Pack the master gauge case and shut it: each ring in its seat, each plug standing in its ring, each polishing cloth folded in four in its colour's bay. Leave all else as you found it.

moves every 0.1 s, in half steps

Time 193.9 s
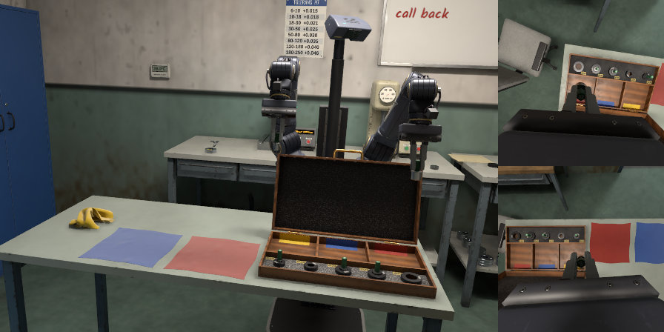C514 R524560574496592460400499508013e538503676 L625573545497597476401500514014e652516634

R547550448 L502580483
R540558453498494500500 L504582483
R538568460 L504586483498500500500
R533576464 L507588484
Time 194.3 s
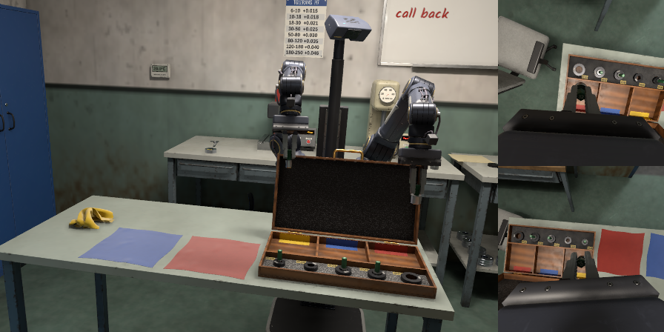C514 R533572564499591459400499501013e543507665 L626591541497597476401500514014e652520628

R530586468e529528450 L504590483
R528590469 L500590482
R526588471 L499588480
R527586473 L500586482
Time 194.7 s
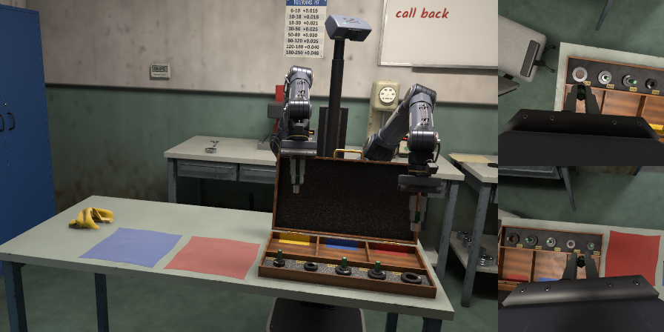C514 R539591556499591459400499501013e548513655 L626610537497597476401500514014e651526621

R531588474 L502586481
R533588474 L502582483
R530590472 L503568485
R529590473 L500550492
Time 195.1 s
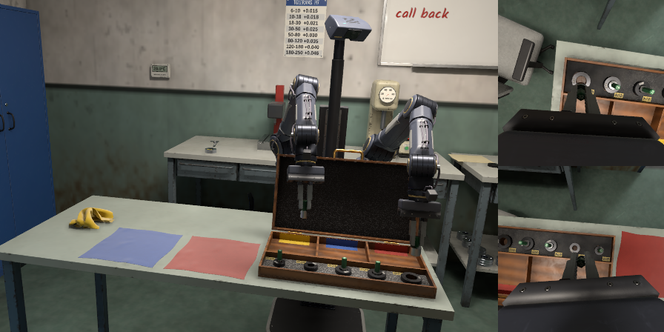C514 R546610550499591459400499501013e552522645 L627628532497597476401500514014e650535614

R529588473 L499524496
R527584473
R522566478
R515550484 L499496502
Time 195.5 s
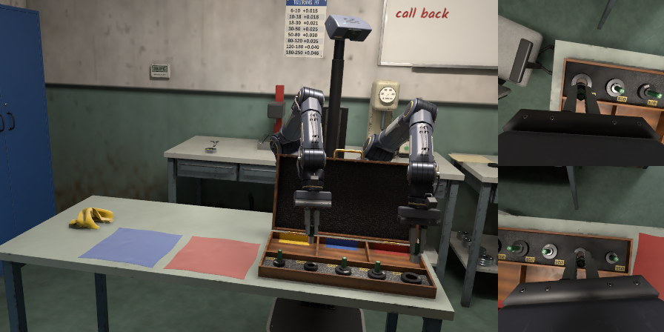C514 R551627544499591459400499501013e556532636 L627631532497597475401500514014e649537612

R508524492
hold
R499498502
hold
hold
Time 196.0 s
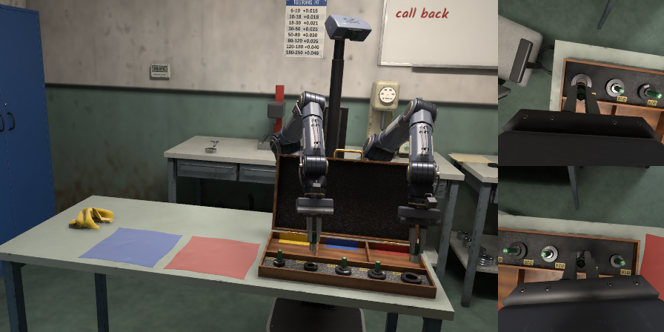C514 R552631543499591459400500501013e557535634 L627631532497597475401500514014e649537612

hold
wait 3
R497512503 L497510503
R497524503 L494524501
R497536503500502498500 L493534497
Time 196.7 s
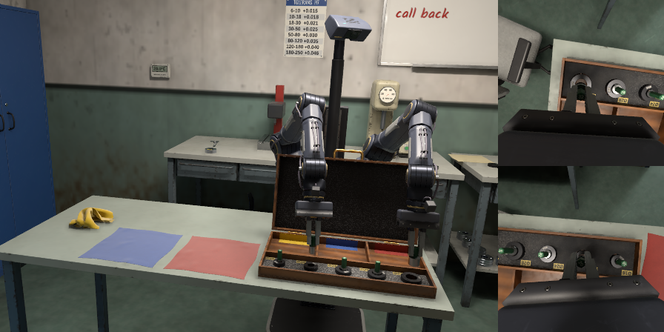C514 R552634543499591459400500501013e556536633 L626635531497597475401500514014e649538611

R499540502 L495536497
R499536502 L498530499
R500524502e507522488 L499522502
R500514502 L499514504
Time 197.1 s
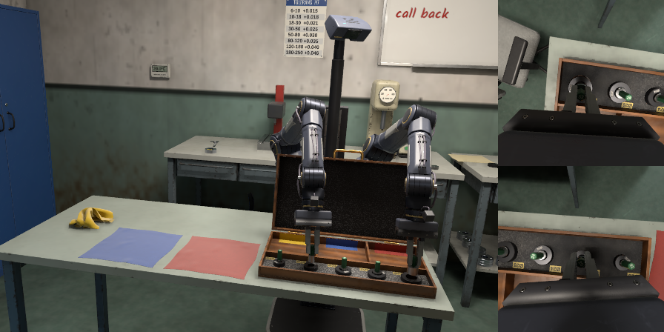C514 R552641543499591459400500502013e557540631 L626641531497597475401500514014e648542609

R500510502 L499510504
R498504500500500500500 L499504502
hold
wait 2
R499500504 L499498504
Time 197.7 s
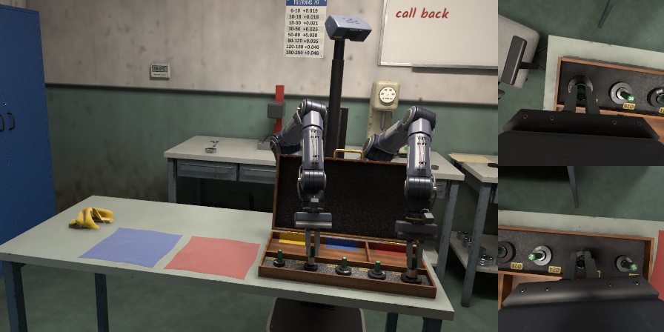C514 R552642543499591459400500502013e557542630 L626643531497597475401500514014e648543609

R499502504 L499502504
R499502504 L499502502
R499502504 L499502502
R499502504 L499500502
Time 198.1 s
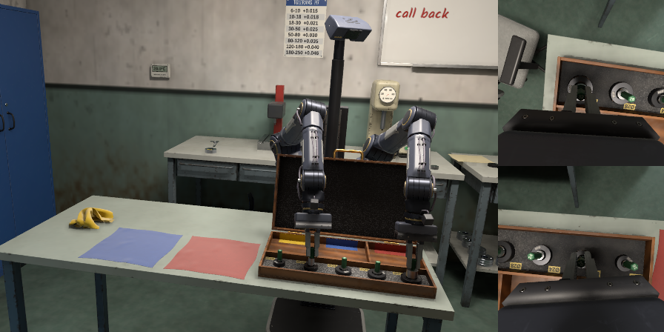C514 R552643543499591459400500502013e557542630 L626643531497597475401500514014e647544608

R499502504 L499500504
R499502504 L501500504
R499502502 L500500502
hold
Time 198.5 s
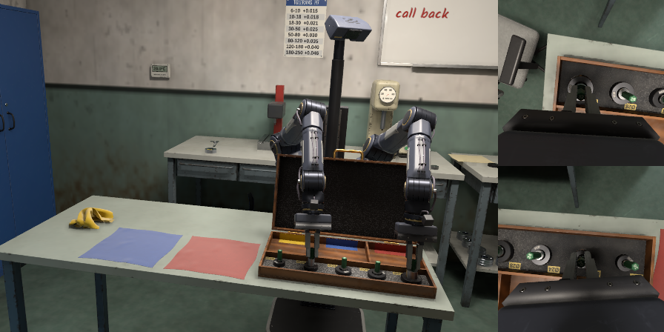C514 R552643543499591459400500502013e557542630 L626644531496597475401500514014e648544608

hold
hold
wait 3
R500498502
L497496505
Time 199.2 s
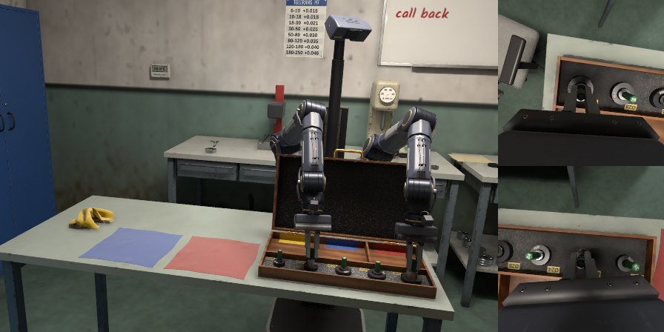C514 R552644543499591459400500502013e557542630 L626644531497597475401500514014e647544608

hold
hold
R499500504 L499500502502500500500
R499502504 L499504502
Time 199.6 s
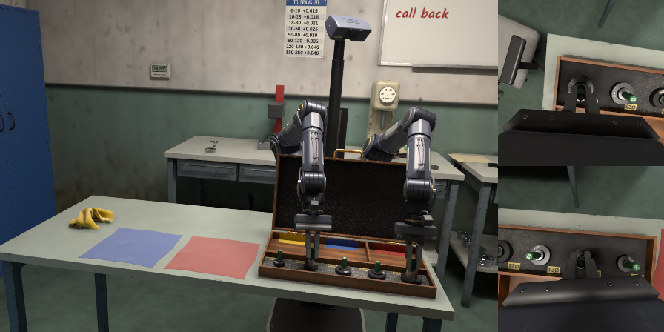C514 R552644543499591459400500502013e557542630 L626644531497597475401500514014e647544608

R499504504 L499506502
R499504502 L499506502
R499506504 L499506502
R499506504 L499506504
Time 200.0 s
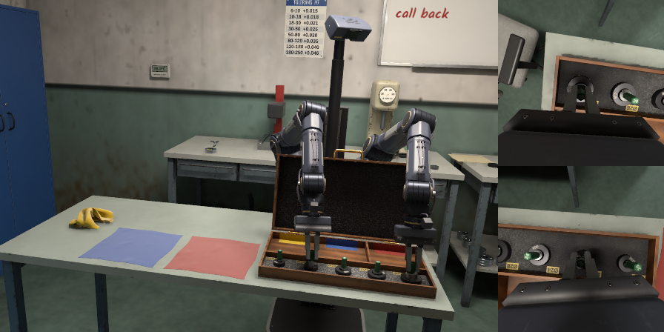C514 R552645543499591459400500502013e557543629 L625646531497597476401500514014e647545607

R499506504 L499504504
R499506504 L501504504
R499506502 L499506504
R499506502 L499508504
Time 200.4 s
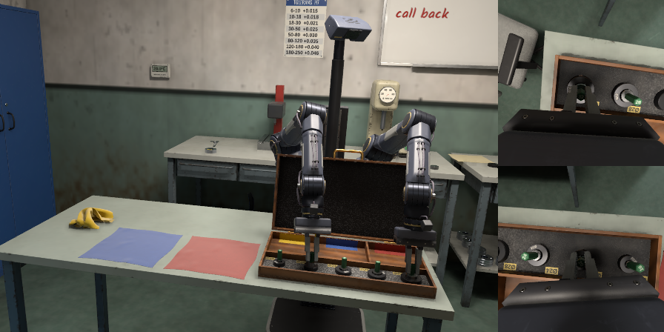C514 R552647543499591459400500502013e557544629 L626648531497597476401500514014e647546607

hold
hold
hold
R499500502
R499500502500500500527 L499498502500500500526
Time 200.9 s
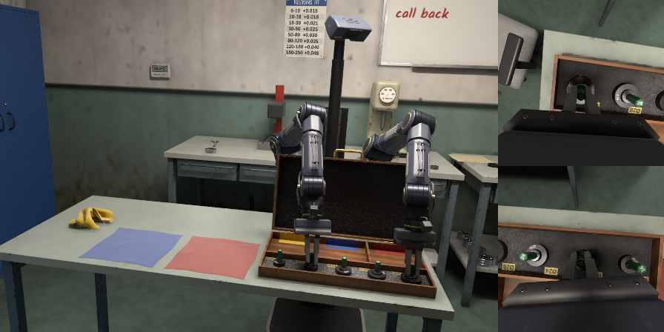C514 R552648543499591459400500502013e557544628 L626649531497597476401500514014e647546607

hold
hold
hold
hold
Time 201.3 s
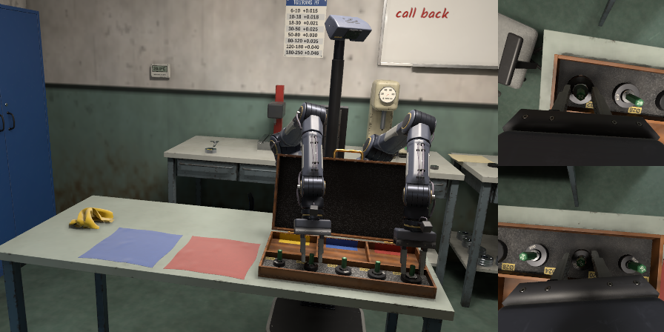C514 R552648543499591459400500502040e557545628 L625649531497597476401500514040e647546607

hold
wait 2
R499484502 L501484504
R501468504 L501468504
R499448504 L499448502
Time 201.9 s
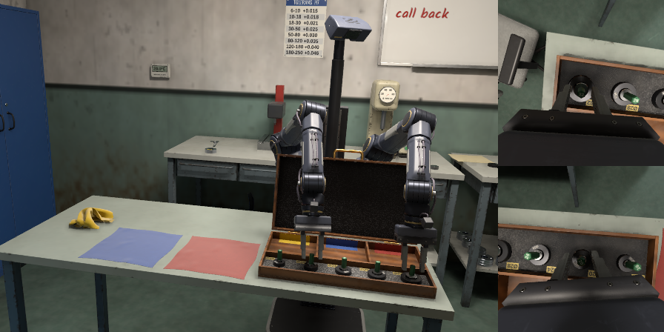C514 R552644544499591459400500502040e557543629 L626645531497597476401500514040e647545608

R496438507500498500500 L495440503500502500500
R488432511502492501500 L491434506501508498500
R484436518507484504500 L489438513503514497500
R477438524512476505500 L486446518503522497500
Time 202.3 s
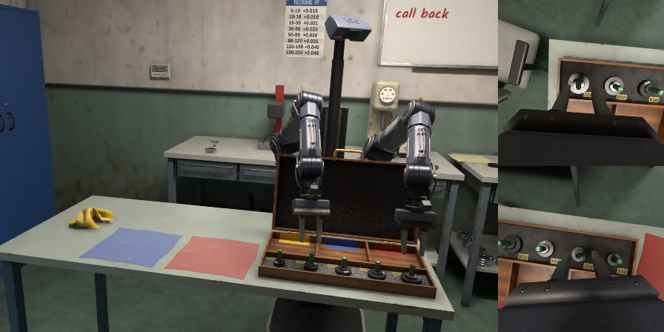C514 R550631546501593462400498494040e554535634 L624632532496597477402501521040e648539611

R471440527514470505500 L486450520505528497500
R468442528514468505500 L485454522505532495500e512488509
R468442528514466507500 L483452523505534495500
R468442530512468507500 L483454523505532495500
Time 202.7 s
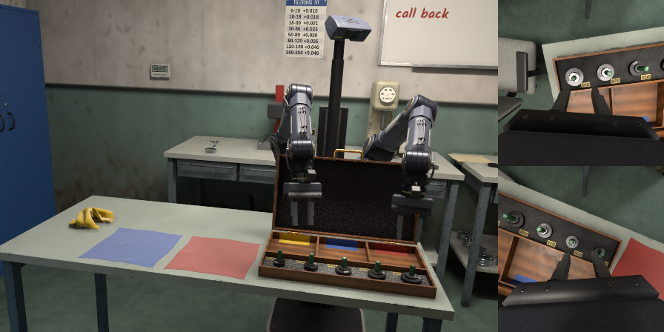C514 R543619551504596472404495471040e546528638 L621623537495598482409503542040e650535614

R469442532514468507500 L482452521505532495500
R467442533514468505500 L480450521507532494500
R467444533514468507500 L483450523507532496500
R465442533514468507500 L483448523505534497500
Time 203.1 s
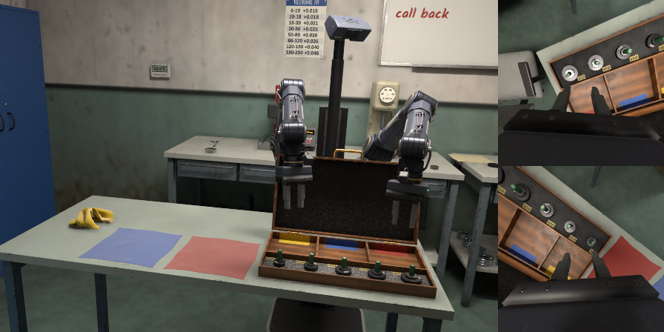C514 R537607557505598482414495449040e539524642 L618613541494599487422504562040e650532617

R466440531514468507500 L483450523505532495500
R464440531514468507500 L480450521505532495500
R464442531514468505500e487494505 L480454521507532494500
R466442531514468505500 L485454522507532494500
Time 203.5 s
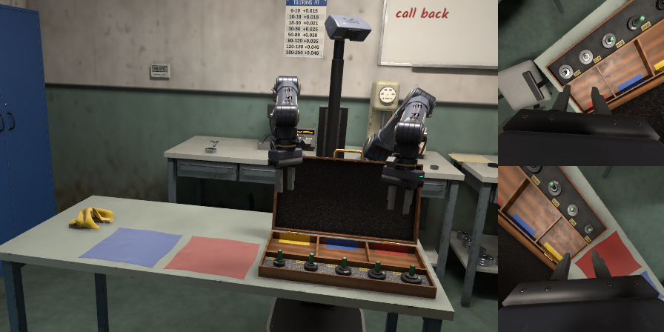C514 R529595563504600493428497430040e535521645 L614603545496600492439503579040e649529619

R470442530512468507500 L485452524505532497500
R475452526510474506500 L487450524505532497500
R482464519509482504500 L485448524505534495500
R490482511505490503500 L485450522507534494500
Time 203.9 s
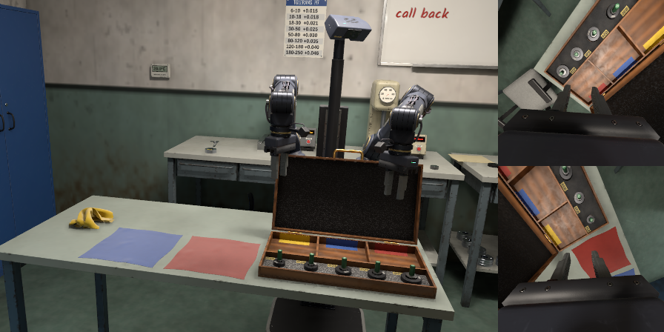C514 R525586567500600500441500419040e533520646 L611593549498600497459502591040e648527620

R497494505502496501500 L485452522507532494500
L488462519505526497500
L492470516503518497500
L496486509501510498500
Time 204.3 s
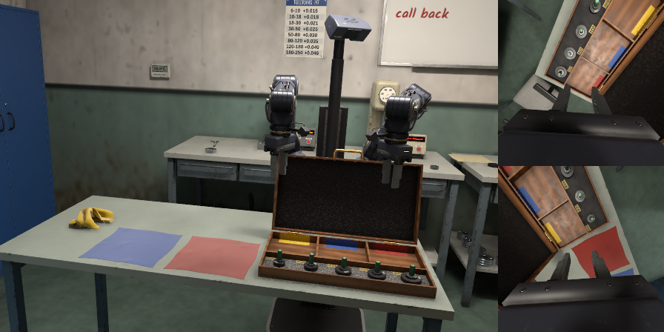C514 R525586568500600500442500419040e533520646 L609586552500600501475499597040e646526621

hold
L501500504500500500500
hold
hold
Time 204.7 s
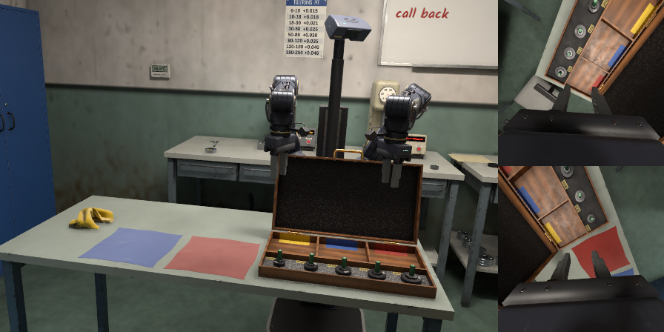C514 R525586567500600500442500419040e533520646 L609586552500600501476499597040e646526621

hold
hold
hold
L500500502
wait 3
B500499500
B500494500
B500487500
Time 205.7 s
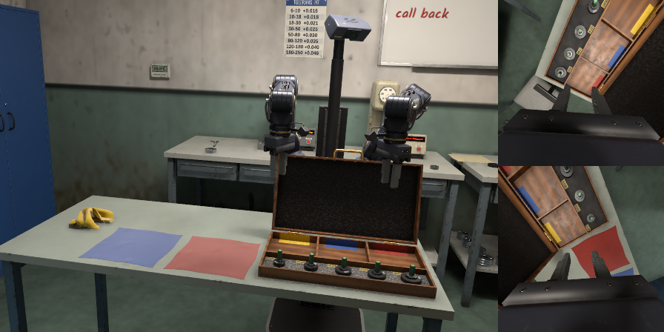C514 R524586568500600500442500419040e532520646 L609586552500600501476499597040e645526621

B500479500
B500472500
B500464501
B500458501
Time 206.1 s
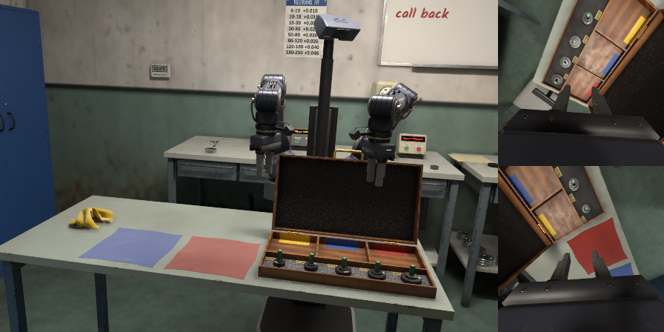C514 R511586570500600500442500419040e522520648 L596586555500600501475499597040e634526623

B500452501
B500446500
B500441500
B499437501
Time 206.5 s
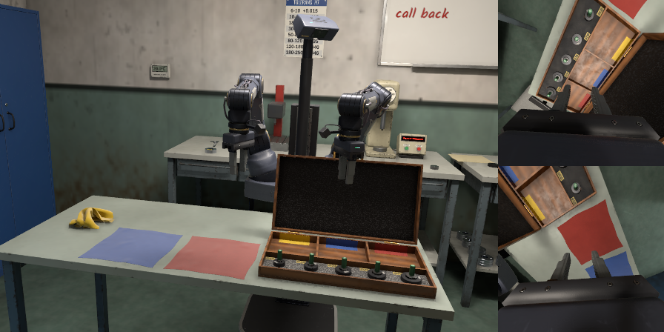C514 R489586574500600500442500419040e500520652 L573586559500600501475499597040e613526627

B499434501
B500429501
B500427501
B500426501
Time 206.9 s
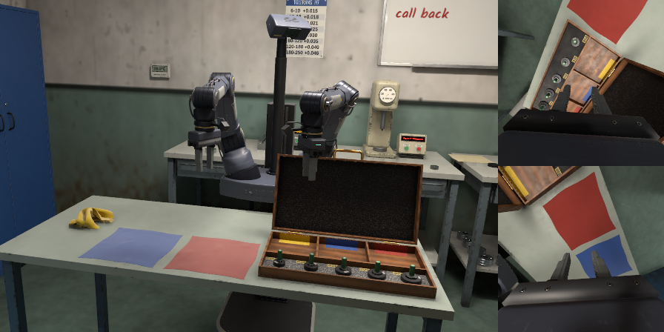C514 R461586580500600500442500418040e473520657 L545586565500600501475499597040e585526633

B500423501
B500422500
B499423500
B499426501
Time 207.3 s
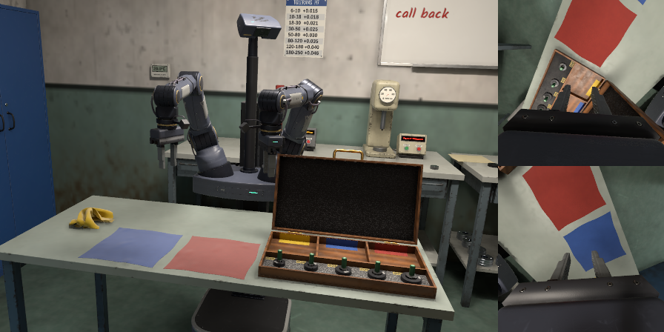C514 R429586586500600500442500418040e442520663 L514586571500600501475499597040e554526639

B500426501
B500429501
B500433501
B500436501
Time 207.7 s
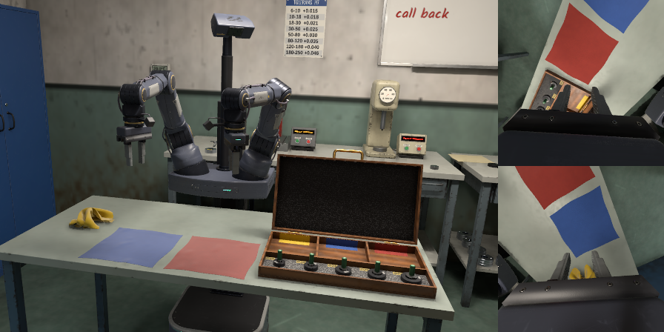C514 R401586591500600500443500418040e413520669 L486586576500600501475499597040e525526645

R503498503 B500441500
B500447500
B500453501
B500457501
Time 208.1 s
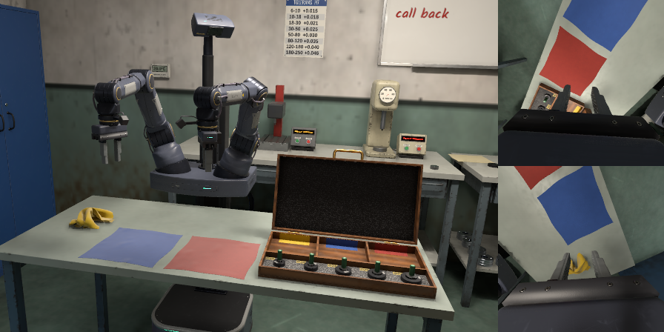C514 R381586595500600500443500418040e390520673 L465586580500600501474500597040e503526649

B499464500
B499470500
B500478500
B500485500
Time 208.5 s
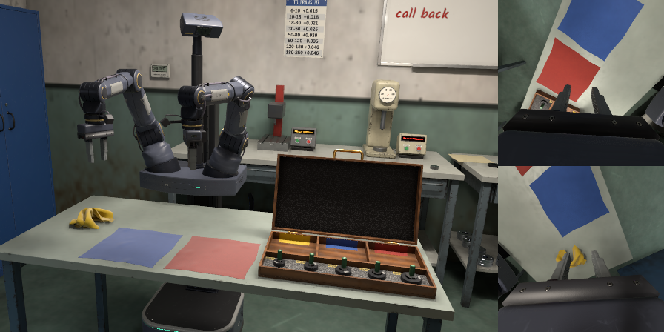C514 R369586597500600500443500418040e378520675 L454586583500600501474500597040e491526651

B500492500
hold
hold
hold
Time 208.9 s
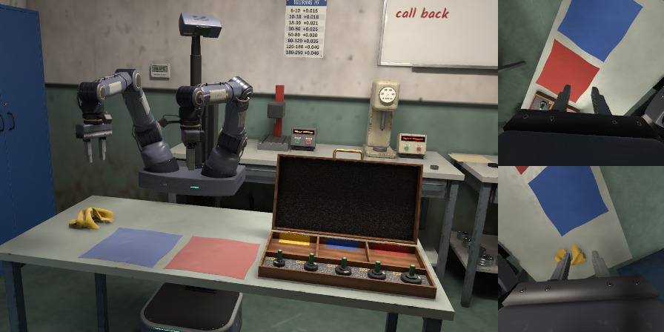C514 R369586597500600500443500418040e376520675 L453586583500600501474499597040e489526652

hold
hold
R502516500500496500500 L492514502500504500500
R507538496500490500500 L486534501500510500500
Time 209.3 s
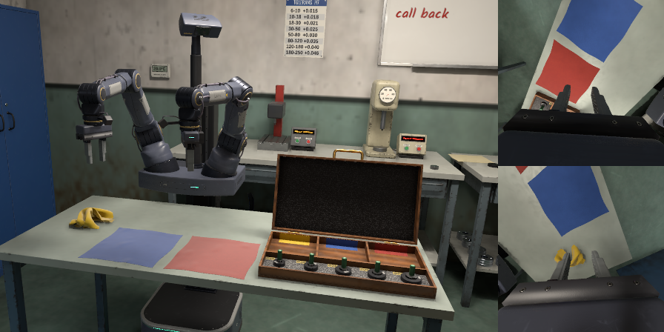C514 R369588597500600500444500417040e376521675 L452588583500600501476499597040e489526652

R513564493500484500500 L475560500500516500500
R514582490500480500500 L469574499500520500500
R516592490500478500500 L465580498498520500500
R516596488500478500500 L462582497498522500500
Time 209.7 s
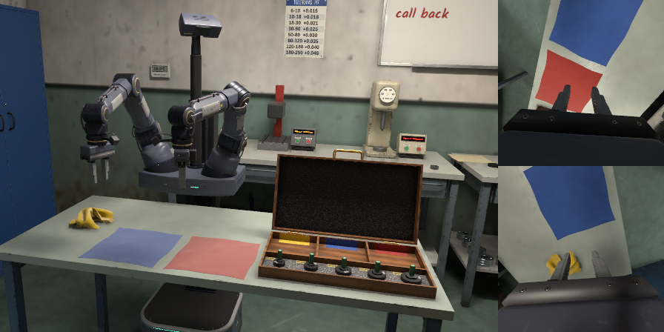C514 R372606594500600501457501410040e377525671 L446603582500600500490500599040e487530648

R514594489498478500500 L464580496498520500500
R511596487498478500500 L464582496500520500500
R511598487500478500500 L462586495500522500500
R513594487500478498500 L462586495498522500500
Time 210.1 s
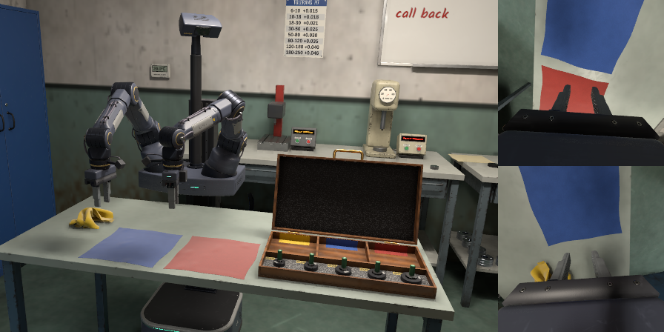C514 R375626591500600501471501404040e377533664 L438621580500600501505499600040e482538642

R514590489498480499500 L464586496498522500500
R511580493498486500500e509546469 L470580497498520500500
R507572496500492500500e510544473 L477576497500516500500
R503564497 L484570500500512500500
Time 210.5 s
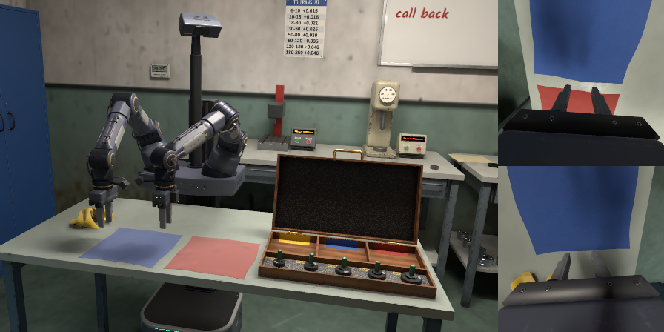C514 R377643589500600501480501402040e378542657 L432638579501600500518499598040e477548637

R500562500 L490562500
R500556502498500500500 L496556501
R500546502 L500556500
R498532500 L500552502
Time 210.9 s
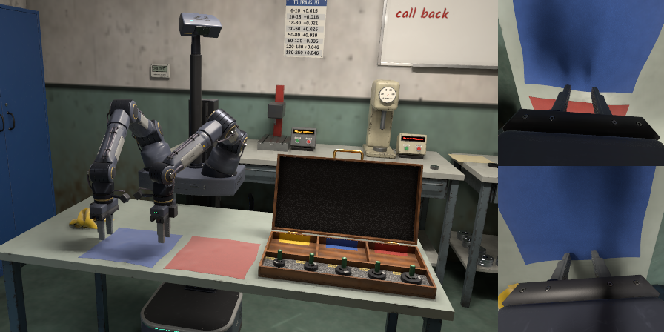C514 R377654589500600500480500402040e378549654 L431650579501600500520500598040e474555634

R498518500 L499544502
L500530502
L500514502
hold
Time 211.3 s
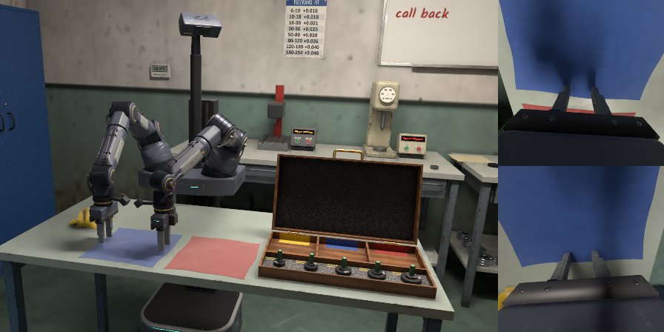C514 R376655589500600500480500402040e378551653 L431656579500600500520500598040e474559633

hold
R500502502 L500504502
R500508502 L500508502
R501512504 L500510502
R501512504 L500510502
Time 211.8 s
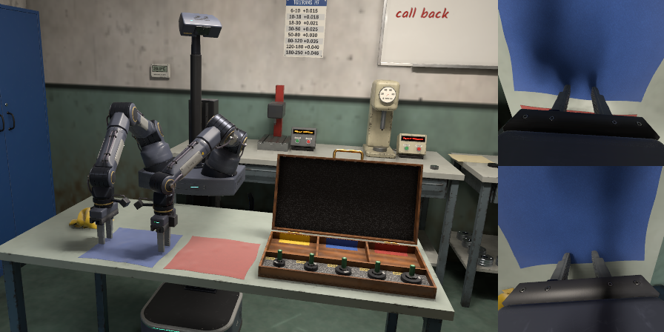C514 R376657589500600500480500402040e378552653 L431657579500600500520500598040e473560632

R501510504 L500508502
R500506502 L500508502
hold
hold
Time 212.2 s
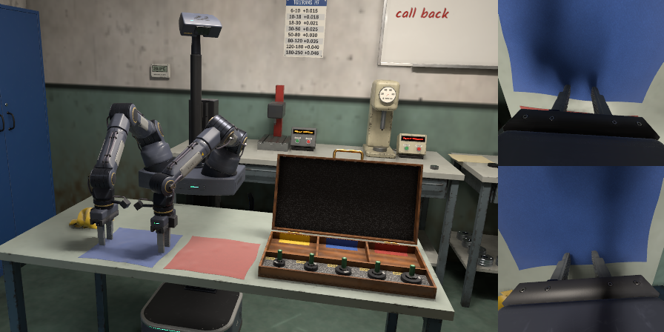C514 R376658589500600500480500402040e378552653 L431658578500600500520500598040e473561632

hold
R500504502500500500493 L500508502500500500494
hold
hold
R500504502500500500504
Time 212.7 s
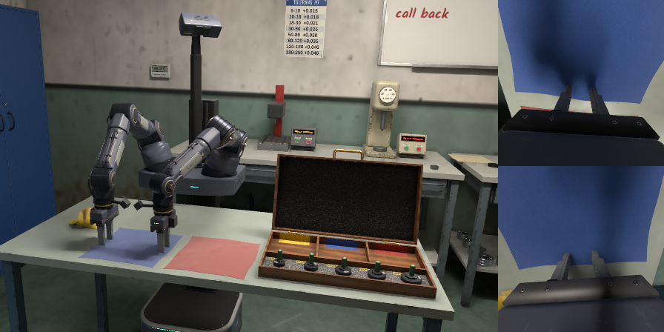C514 R377658589500600500480500402034e378553652 L431658578500600500520500598034e473561632

hold
hold
R501504504500500500495 L501508504500500500495
hold
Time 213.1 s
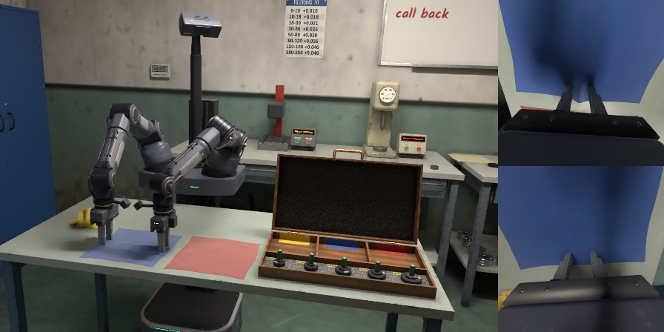C514 R377658589500600500480500402034e378552652 L431658578500600500519500598030e473561632

hold
hold
hold
hold
R499504502500500500494 L501508504500500500494
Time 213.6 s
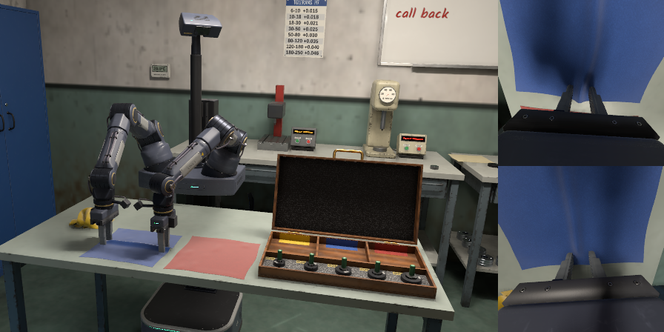C514 R377658589500600500480500402029e378552652 L431658578500600500519500598030e473561632

hold
hold
hold
R499504504500500500495 L501508504500502500495
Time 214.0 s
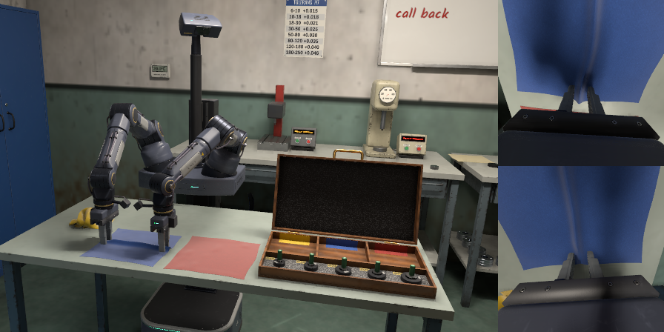C514 R377658589500600500480500402024e378552652 L431658578500600500519500598024e473561632

hold
hold
hold
R500504502500500500495 L503508503500500500494
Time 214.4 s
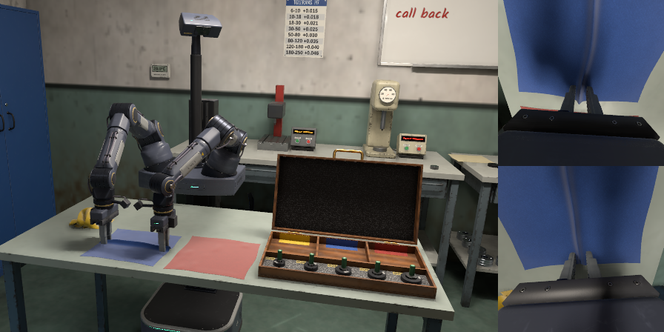C514 R377658589500600500480500402014e378552653 L431658578500600500520500598015e473561632

hold
hold
hold
R499504502500500500495 L501508504500500500495
hold
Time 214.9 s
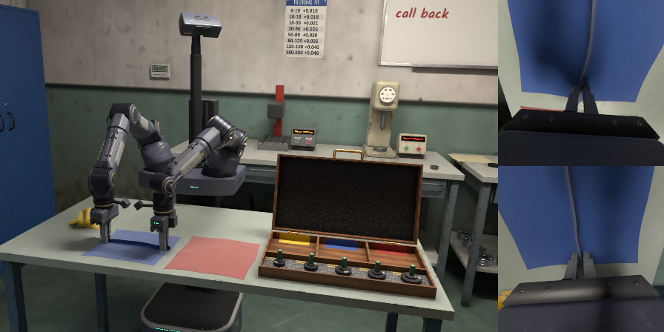C514 R377658589500600500480500402009e378552653 L431658578500600499520501598009e473561632

hold
hold
R499504504500500500497 L501508504500500500497
hold
R500504502500500500504 L503508503502500500504
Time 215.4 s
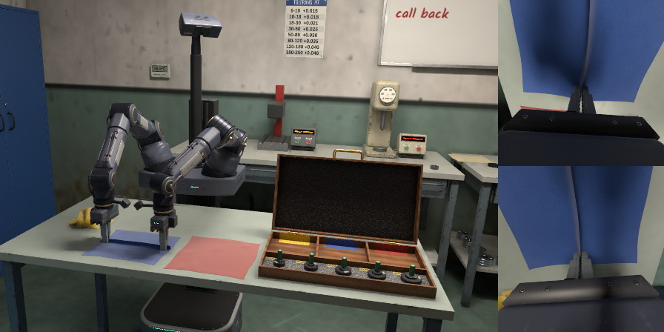C514 R377658589500600500480500402003e378552653 L431658578500600499520501598004e473561632

hold
R499504502500500500495 L501508504500500500495
hold
hold
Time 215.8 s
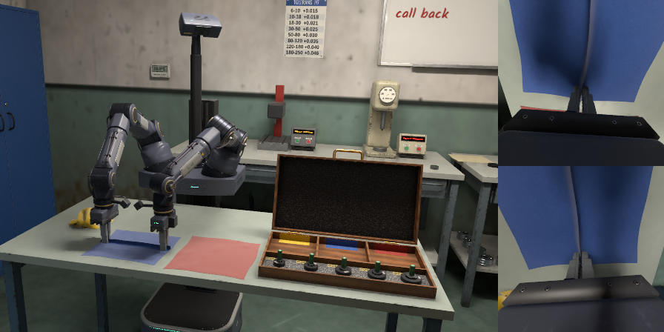C514 R377658589500600500480500402004e378552653 L431658578500600499520501598005e473561632

hold
hold
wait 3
R501496504 L503498505
R499484506 L503488505
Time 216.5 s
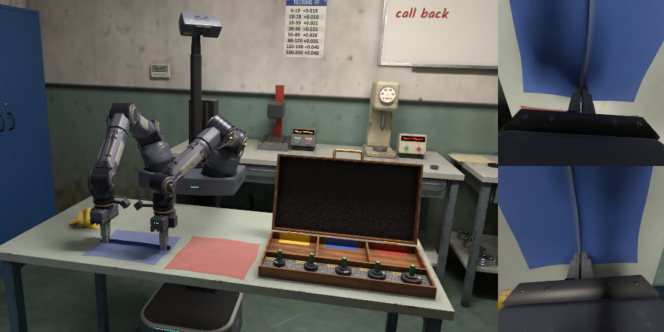C514 R377658589500600500480500402002e378552653 L431658579500600500520500598002e473560632

R499468506 L501470506
R500454510 L500454510
R501448514 L504448516e514472509
R502448516 L505448519
